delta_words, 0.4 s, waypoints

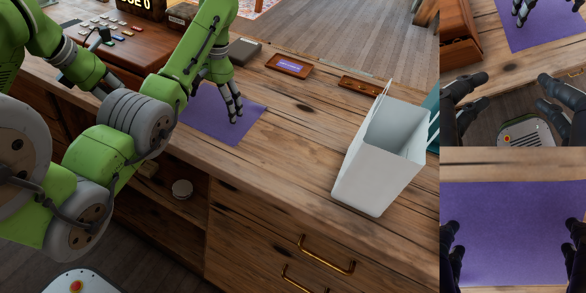R 11 475 621, 0 100 0, -86 0 51, 126, tips 18 -74 146, 18 74 147, -18 74 147, -18 -74 147. L -200 405 549, 44 82 36, 63 0 -77, 60, tips 18 38 147, 18 -38 147, -18 -38 147, -18 38 146. Camera 1414, 5 71 70, 100 -7 0

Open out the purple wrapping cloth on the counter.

R down 24 near 2 tipaway 0t500500500i500501500m500501500r500500500 L right 0 open 1t500500500i500500500m500500500r500500500
